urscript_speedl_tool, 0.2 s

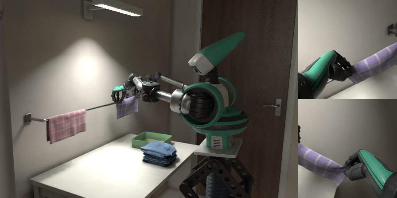R -95 278 1927, -33 94 -3, -85 -28 46, 1, tips 16 39 123, 21 54 124, 4 57 125, -12 56 121, -27 53 110. L -195 284 1744, -15 95 27, 85 26 -46, 10, tips 15 -33 126, 22 -57 127, 4 -59 127, -12 -57 121, -28 -52 109. Base. Camera 1414, 0 15 99, 100 -1 0

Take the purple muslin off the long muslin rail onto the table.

speedl(in_tool([0.005, 0.008, -0.018, 0.00, 0.00, 0.00]), a=5) # right
rq_move(255) # right
set_thumb([-0.004, -0.016, 0.009]) # right
set_index([0.004, 0.005, 0.004]) # right
set_middle([0.000, 0.000, 0.000]) # right
set_ring([0.000, 0.000, 0.000]) # right
set_little([0.000, 0.000, 0.000]) # right
speedl(in_tool([0.005, -0.006, -0.017, 0.00, 0.00, 0.00]), a=5) # left
rq_move(255) # left
set_thumb([0.000, 0.000, 0.000]) # left
set_index([0.000, 0.000, 0.000]) # left
set_middle([0.000, 0.000, 0.000]) # left
set_ring([0.000, 0.000, 0.000]) # left
set_little([0.000, 0.000, 0.000]) # left
set_base([0.000, 0.000, 0.00])
